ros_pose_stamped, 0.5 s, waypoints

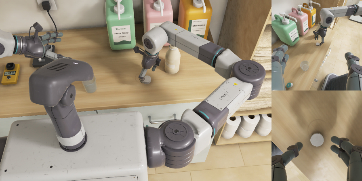R 548 -222 57, 9 13 -99, 82 -58 0, 65, tips 0 -41 145, 12 40 147, -12 40 147. L 447 69 355, 34 -76 -55, -90 -43 5, 126, tips 0 75 145, 12 -74 147, -12 -74 147. Camera -293 -160 1098, 59 0 -81, -7 -100 -5
right_pose: {position: {x: 0.5475, y: -0.2215, z: 0.0569}, orientation: {x: -0.885, y: -0.459, z: -0.071, w: 0.035}}
right_gripper: {position: 0.0645}
right_thumb: {thumb_x: 0.0000, thumb_y: -0.0413, thumb_z: 0.1455}
right_index: {index_x: 0.0115, index_y: 0.0403, index_z: 0.1467}
right_middle: {middle_x: -0.0115, middle_y: 0.0403, middle_z: 0.1467}
left_pose: {position: {x: 0.4468, y: 0.0694, z: 0.3550}, orientation: {x: 0.752, y: -0.459, z: 0.390, w: 0.269}}
left_gripper: {position: 0.1261}
left_thumb: {thumb_x: 0.0000, thumb_y: 0.0752, thumb_z: 0.1454}
left_index: {index_x: 0.0115, index_y: -0.0741, index_z: 0.1465}
left_middle: {middle_x: -0.0115, middle_y: -0.0741, middle_z: 0.1465}

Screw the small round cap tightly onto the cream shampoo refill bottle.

right_pose: {position: {x: 0.5490, y: -0.2204, z: 0.0199}, orientation: {x: -0.885, y: -0.459, z: -0.072, w: 0.035}}
right_gripper: {position: 0.0522}
right_thumb: {thumb_x: 0.0000, thumb_y: -0.0354, thumb_z: 0.1450}
right_index: {index_x: 0.0115, index_y: 0.0356, index_z: 0.1462}
right_middle: {middle_x: -0.0115, middle_y: 0.0356, middle_z: 0.1462}
left_pose: {position: {x: 0.4468, y: 0.0696, z: 0.3549}, orientation: {x: 0.751, y: -0.459, z: 0.391, w: 0.269}}
